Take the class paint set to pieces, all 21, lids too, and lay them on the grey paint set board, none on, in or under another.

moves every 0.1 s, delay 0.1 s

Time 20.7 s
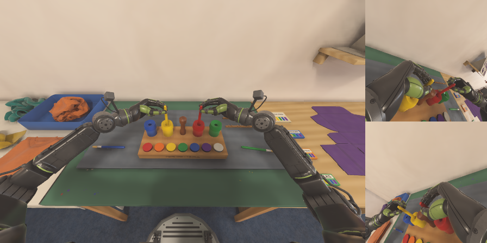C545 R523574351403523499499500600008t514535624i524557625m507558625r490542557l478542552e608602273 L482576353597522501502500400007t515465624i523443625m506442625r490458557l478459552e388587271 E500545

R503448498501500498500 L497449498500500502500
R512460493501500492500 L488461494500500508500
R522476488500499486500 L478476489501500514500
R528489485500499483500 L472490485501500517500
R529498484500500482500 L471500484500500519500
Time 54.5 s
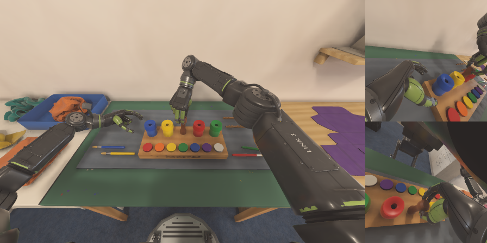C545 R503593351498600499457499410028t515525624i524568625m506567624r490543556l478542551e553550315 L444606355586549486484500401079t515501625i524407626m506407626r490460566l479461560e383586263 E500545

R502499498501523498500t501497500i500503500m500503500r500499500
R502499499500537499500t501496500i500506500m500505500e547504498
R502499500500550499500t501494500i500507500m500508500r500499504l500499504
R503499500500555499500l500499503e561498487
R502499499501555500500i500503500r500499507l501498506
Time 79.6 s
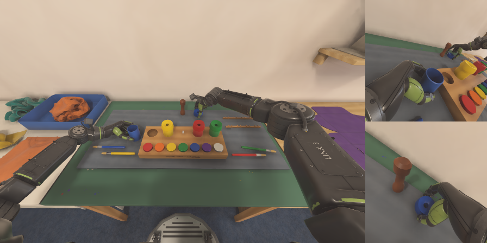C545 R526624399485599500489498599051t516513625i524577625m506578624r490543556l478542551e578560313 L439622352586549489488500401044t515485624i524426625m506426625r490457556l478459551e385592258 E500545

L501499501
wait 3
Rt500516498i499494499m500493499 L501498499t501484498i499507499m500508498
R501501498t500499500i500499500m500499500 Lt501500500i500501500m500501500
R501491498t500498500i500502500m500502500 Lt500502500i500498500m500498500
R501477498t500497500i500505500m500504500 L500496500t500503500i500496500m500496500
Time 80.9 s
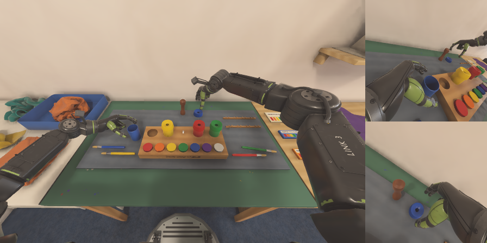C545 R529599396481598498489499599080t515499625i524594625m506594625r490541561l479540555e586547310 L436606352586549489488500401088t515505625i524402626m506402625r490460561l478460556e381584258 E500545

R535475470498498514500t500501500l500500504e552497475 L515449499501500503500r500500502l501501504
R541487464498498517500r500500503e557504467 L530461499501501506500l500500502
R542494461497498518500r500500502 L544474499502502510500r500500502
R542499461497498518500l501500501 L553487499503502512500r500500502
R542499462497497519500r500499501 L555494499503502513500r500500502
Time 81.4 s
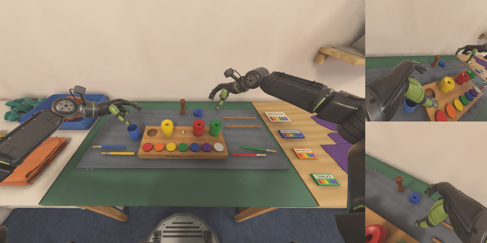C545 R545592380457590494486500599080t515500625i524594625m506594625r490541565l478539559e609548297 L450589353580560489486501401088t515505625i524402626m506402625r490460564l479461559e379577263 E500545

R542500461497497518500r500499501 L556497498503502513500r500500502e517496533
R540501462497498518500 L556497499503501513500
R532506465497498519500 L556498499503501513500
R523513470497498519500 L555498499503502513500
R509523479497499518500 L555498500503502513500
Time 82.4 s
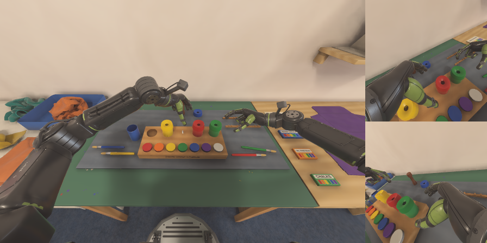C545 R561605356415550484481500598079t515500625i524594625m506594625r490540566l479539560e629568268 L512589354539592492479501402088t515505625i524402626m506402625r490460566l479461559e420570306 E500545

L555498499503502513500e562479521
L554500498503501512500
L548509498503501511500
L538518499503501509500
L522522499502501505500
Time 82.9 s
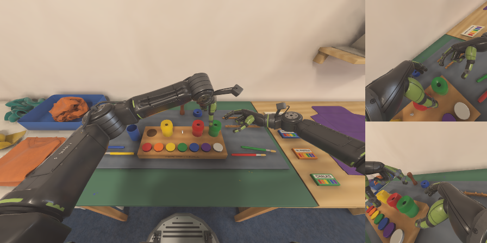C545 R561605356415550484481499598079t515500625i524594625m506594625r490540566l479539560e628568268 L538593354517598496476500403088t515505625i524402626m506402625r490460566l479461559e450563313 E500545

L508520499
L500511499500500500500
L498503499
L499499499
R500499499
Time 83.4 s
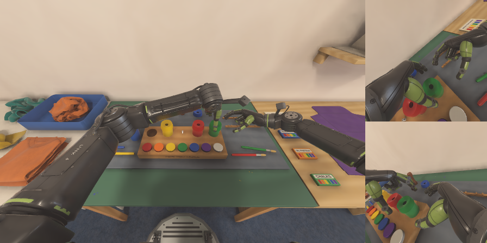C545 R561605356415550484481499598079t515500625i524594625m506594625r490540566l479539560e628568268 L541599354515599496476500403088t515505625i524402626m506402625r490460566l479461559e453565312 E500545

hold
hold
R498499499 L498499499
R497499499 L497499498
hold
R498498499 L498498499
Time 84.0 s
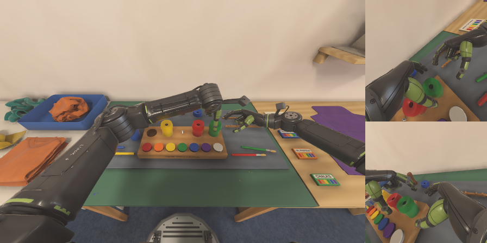C545 R560605356415550484481500598079t515500625i524594625m506594625r490540566l479539560e628569269 L540599354515599496476500403088t515505625i524402626m506402625r490460566l479461559e452565312 E500545

hold
hold
R497497498 L499511497t500490500i500510500m500511500
R495496497 L499522495t500489500i500511500m500512500
R496496497 L499517496t499491499i500510499m500512500e500506499
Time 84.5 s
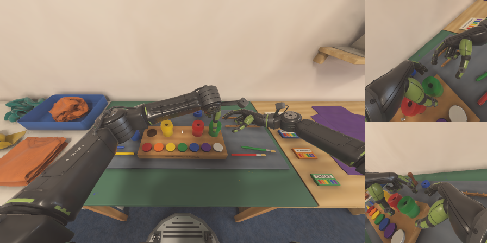C545 R560605355415550484481500598079t515500625i524594625m506594625r490540566l479539560e628568269 L540602353515599496476500403076t516499625i524408626m506409625r490460566l479461559e452566312 E500545

Lt499491499i500510499m500512500
Lt500490500i500512500m500511500
L499499498t500489500i500506500m500505500
Lt501500500i499500500m500501500
R498499499 L499498498t501492500i499504500m500504499r500500499l500500499
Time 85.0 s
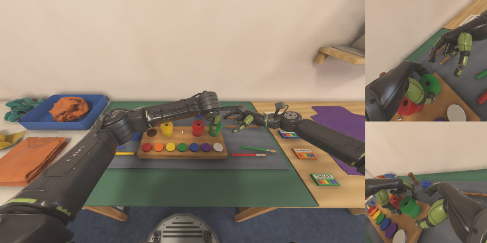C545 R559604355415550484481500598079t515500625i524594625m506594625r490540566l479539560e629568268 L540605353515599496476500403054t515489625i524420625m506420626r490460566l479461559e452568312 E500545

R491499498 L499488499t501483498i499509499m500509498r500500497l500500497
R483499496 L499476499t501476497i499512499m500512497l501500497
R478498495 L499472499t501477496r500500497
R477498495 L499475499t501476496i499513498m500513497r500500497l501499498
R475498495 L499485499l500500498
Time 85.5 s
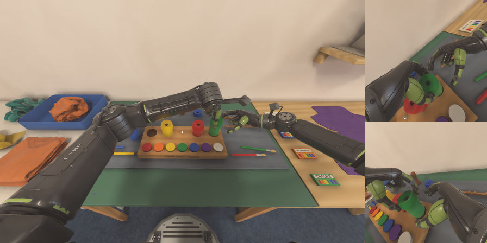C545 R551604353415550484481500598079t515500625i524594625m506594625r490540566l479539560e628568270 L540595353515599496476500403051t515487624i524421625m506422625r490460562l479460556e452563313 E500545

R474498495 Lr500500497l500500498
R476499495 L499499500t502476496l500500498
R481499496e497495508 Lr500499497l500499498
R489498497e498497505
hold
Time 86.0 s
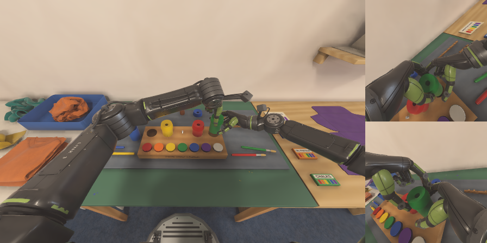C545 R541604351415550484481500598079t515500625i524594625m506594625r490540566l479539560e627568272 L540594353515599496476500403051t514488625i524421625m506422625r491459558l479460553e453563313 E500545

Lr499499498l500499498
hold
Rt500504500i500494500m500494500 Lt503473495i499514498m500514497r499499499
Rt500511500i500488500m500488500 Lt503471494i499515498m500515496r500498499
Ri500488500m500488500 Lt503470494
Rt500510500i500488500m500488500 Lm499515496r500499500
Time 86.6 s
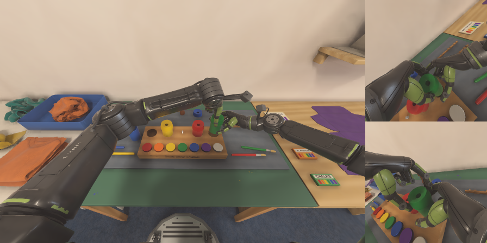C545 R541605351415550484481500598069t515504625i524587626m506588625r490540566l479539560e627568272 L540594353515599496476500403051t515488625i524421625m507422625r490458556l478458551e453563313 E500545

R499499499t500509500i500488500m500488500 Li498516497
Rt500509500i500488500m500488500
Rt500505500i500499500m500501500
Rt500509499i499497499m500496498r500500499l500500499 L499498499
Rt501520496i498491497m500491496r500500497l500500497
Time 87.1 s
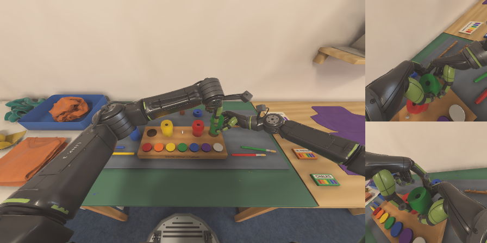C545 R541605352415550484481500598046t515514625i524574626m506575626r490540566l479539560e627568273 L540594353515599496476500403050t515488625i524422625m506423625r490457556l478458551e453563313 E500545

Rt502527493i498485496m500485495
Rt502526494r500500497l501500497 L499498499
Rt502528493i499484497m499483496r500500497 L499493499
Rl501501498 L499487499
Rt501528493i498485497m499484496r500500497l500500498 L498478500
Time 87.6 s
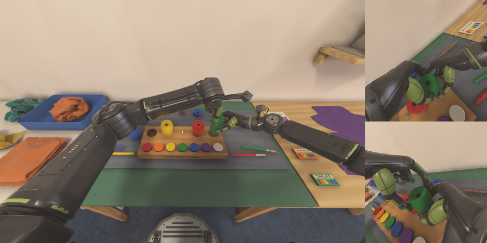C545 R541604351415550484481499598043t516516624i524572625m507575625r490540561l479539556e627568272 L540593353515599496476500403050t515488625i524421625m506423626r490457556l478458551e453562313 E500545

L494473502
Ri498489497r500501497l500500498 L481481512500499500500
R500498499 L466491523500497500500
R509498500 L457500530500496500500e471499500
R521499499500501500500t500527493r499501499l500501499 L455505531500496500500
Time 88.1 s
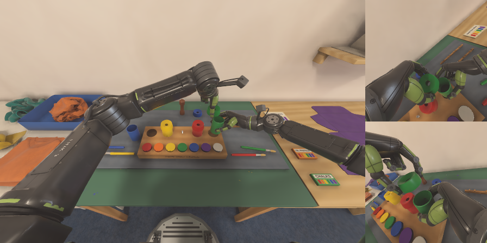C545 R541605351415550484481500598039t516517624i523570625m506573625r490541557l479540553e627568272 L530584360516599496478500402050t515488625i524422625m506423625r490457556l478458551e444558313 E500545

R535499498 L455506531500497500500
R543500498500502500500 L456506530500497500500
R541509499t499527493r500501499l500501499 L456505531501496500500
R532520499500501500500 L456506531501496500500
R517527499e497517497 L455507531500497500500
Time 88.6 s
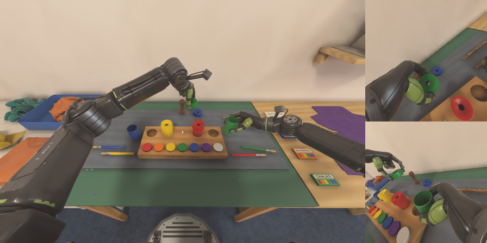C545 R561607352414550486484500599039t515518624i523570625m506573625r490542556l478541551e630569264 L506588377516599498485500401050t515488625i524422625m506423625r490457556l478458551e432560312 E500545

R504528499e494522499 L455507531500497500500
R499523498e494520500 L455507531501496500500
R499515499e496512499 L457511530501496500500
R499507499500501499500e497508502 L463523525500497500500
R499502499e499502501 L472536519500498500500
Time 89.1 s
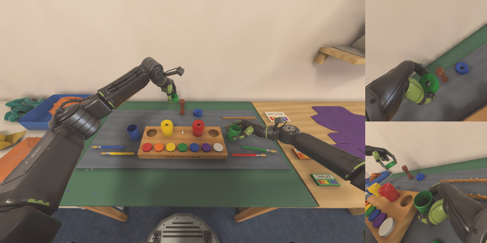C545 R564619352414550487484499599039t514518624i524569625m506573625r490542556l478542551e628577264 L483594394516599498491500400050t515488625i524422625m506423625r490457556l478458551e427563310 E500545

Re499502501 L483547510
L493550504501499500500t501470493
L498546500
L500539499
L500528499
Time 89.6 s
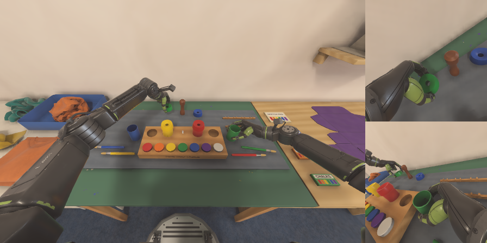C545 R564620352415550487485499599039t514518624i524569625m506573625r490542556l478542551e628578264 L477618398516599499493500400050t514488624i524422625m506423625r490457556l478458551e428574308 E500545

L500519499
Rt502527493r500501500 L499509499
hold
Lt503470494m501512497
hold
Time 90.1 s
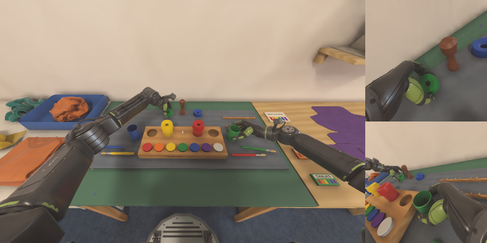C545 R564620352415550487485499599039t514518624i524570625m506574625r490543556l478542551e628578264 L477625399516599500493501400050t514488624i524422625m506424625r490457556l478458551e429576308 E500545

R499500499499500500500t501520496i499492498m500488497 Lt502477496i498511498m500509498
Rt500507499i500497499m500496499 L499502498t500492500i499504500m500503500
R499499499t500499500i500501500m500501500 L499500498t500501500i500499500m499499500
Rt500497500i500503500m500503500 L499490498t500503500i500496500m500497501e498492502
R500497499t500496500i499505500m500505500 L498478499t500504500i500494500m500495501
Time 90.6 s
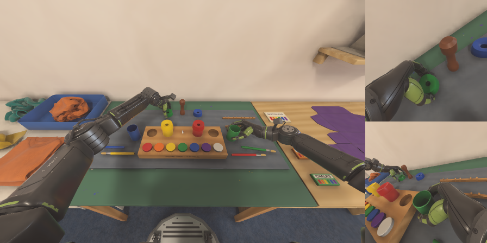C545 R564620352414550487485500599043t514516624i524571625m506575625r490543556l478542551e628578264 L477625398515599499493500400054t514491624i524421625m506423624r490457556l478458551e428575308 E500545

R504487500t500485500i499520500m500517500r500498503l501498502 L498462499t500513499i500484500m500482500r500502503l500501504
R508474500t500480500i500524500m500521500r500499503l501497503 L499452497t501510500i500488500m500485500l500501503
R509460500t501485500i500519500r500498507l500498505 L497447494500500497500t501505500r500502507l501502505
R505450500r500500504 L492450488499501494500i499499500r500500504l500500503
R493447500501499498500r500500504l501500503 L485462476498502490500m501500500r500500503l500500503e467490490
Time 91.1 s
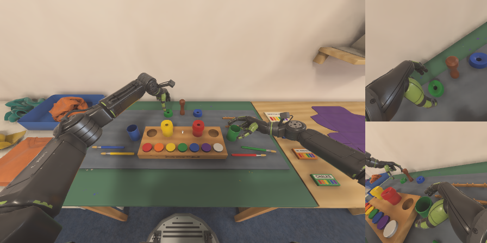C545 R567607352414550487485500599087t515496624i524597625m506597625r490541562l478539555e631571262 L476603396519598499493501400080t515502624i524406625m506406625r490459561l478460555e422566308 E500545

R481450500501499495500r500500502l501500502 L480474467497502485500t500499500r500500502l500500502e456502480
R464463499502498490500r500500502 L477486462497502482500r500500502
R451476499503498487500r500500502l500500502 L477495461497502482500r500500502l501500501
R444488499503498485500r500499501e490489528 L477499460497502482500r500500502l501500501
R443493500503498484500r500499501e485488535 L478499460497503481500
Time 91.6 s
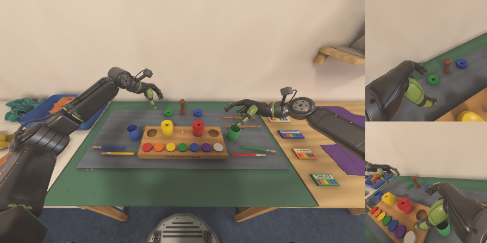C545 R554589352422561487482499598088t515495624i524598625m506598625r490541565l479539558e631564267 L468593381542591496490500401079t515500624i523406625m507406625r490459564l478460558e403570297 E500545

R442495499504498484500e479490540 L479500461497503481500r500501501l500501501
R441496499504498484500e473489544 L480502462497502482500
R442497499504498483500 L485507466496502482500
R442496499504498483500 L492514472496502481500
R442496499504499484500 L502522481497501482500
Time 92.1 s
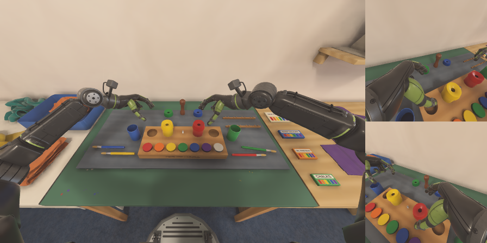C545 R521588352448585489477499597088t515495624i524598625m506598625r490540566l479539559e614557293 L459594359572569489485500401079t515500624i523406625m507406625r490460566l478461559e385579273 E500545

R442497499503499484500 L509528489497501484500
R443497499503498484500 L511525494498501487500
R444499498504497484500e437479532 L509518497499500491500
R449507497504498485500 L506509498
R458516497503499488500 L503502498499500499500
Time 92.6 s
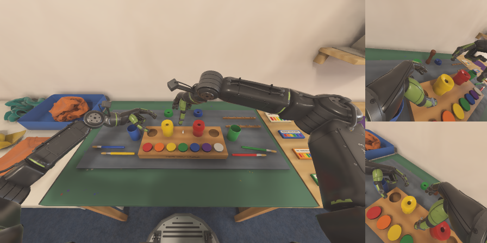C545 R492587351476597494473499596088t515495624i524598625m506598625r490540566l479539559e582547312 L463605355586550486484500401079t515500624i523406625m507406625r490460566l478461559e387589267 E500545

R475521497501499493500
R491520498
R500512500501500500500
hold
R501499498
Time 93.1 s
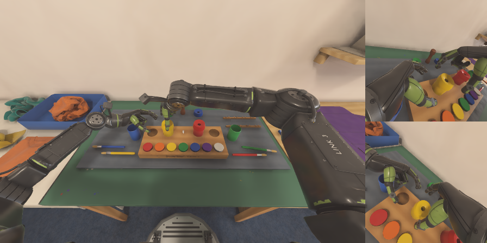C545 R483596351485599496473500596088t515495624i524598625m506598625r490540566l479539559e573550314 L464605355586550486484500401079t515500624i523406625m507406625r490460566l478461559e387588268 E500545

hold
hold
hold
R502499500 L502499499
R503499500 L503499499
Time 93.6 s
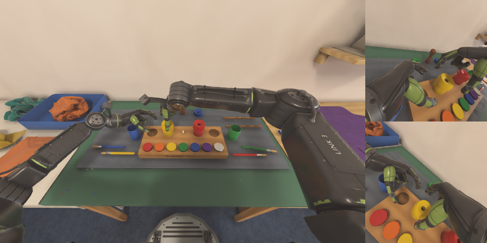C545 R483596351485599496473500596088t515495624i524598625m506598625r490540566l479539559e573550314 L464605355586550486484500401079t515500624i523406625m507406625r490460566l478461559e387588268 E500545

R503499499
hold
hold
R503514499t500504500i500497500m500498500 L502499500
R504526499t500513500i500488500m500488500 L502499502
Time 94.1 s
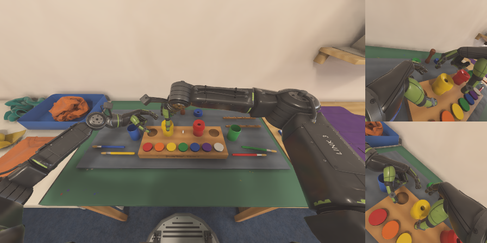C545 R483597351485599496473500596088t515495624i524598625m506598625r490540566l479539559e574552314 L464605355586550486484500401079t515500624i523406625m507406625r490460566l478461559e387589268 E500545

R504520500t500513500i500488500m500488500e500508500
R502506500t500512500i500488500m500488500
Rt500512500i500488500m500488500
Rt500503500i500499500m500499500
Rt500510499i500497499m500497499r500500499l500500499
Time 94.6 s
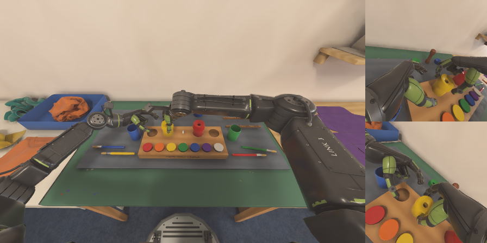C545 R484604351485599496473500596055t515512624i524580626m506581626r490540566l479539559e574554314 L464606355586550486484500401079t515500624i523406625m507406625r490460566l478461559e388589269 E500545

R501497499t501519497i499493499m500494498r500500497l501500497 L502499499
R501487499t501522497i499489499m500489498 L509499498
R501476499i499489499r500500497l501501497 L517499496
R501472499t501522496i499486498m500487497r500500497l501500497 L521499495
R501476499t501523496i499487499l500500498 L523498494e504499506
